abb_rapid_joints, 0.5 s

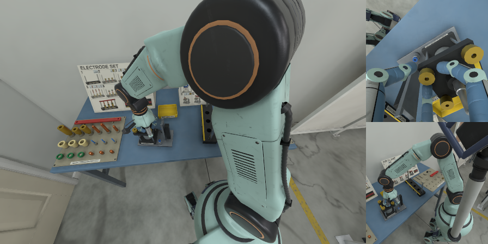R joints -27 16 108 -4 50 28, 395 204 1007, -1 0 -100, 100 4 -1, 36, tips 0 -26 147, 23 13 147, -22 13 147. Torso joints 280. Base. Head -24 54. Camera 39 180 1520, 53 -24 -81, -41 -91 0
MoveAbsJ [-27.1,16.2,107.7,-4.4,49.6,27.7], vmax, fine, tool0;
g_MoveTo 36.1;
Set_thumb [0.0,-26.2,147.1];
Set_index [22.6,12.8,146.8];
Set_middle [-22.3,13.4,146.6];
Set_torso [280.0];
Set_base [0.0,0.0,0.0];
Set_head [-24.0,54.3];

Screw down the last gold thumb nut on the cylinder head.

MoveAbsJ [-27.2,16.1,107.8,-4.5,49.5,-23.7], vmax, fine, tool0;
g_MoveTo 36.2;
Set_thumb [0.0,-26.7,147.1];
Set_index [22.5,12.7,146.8];
Set_middle [-22.0,13.3,146.6];
Set_base [0.1,0.1,0.0];
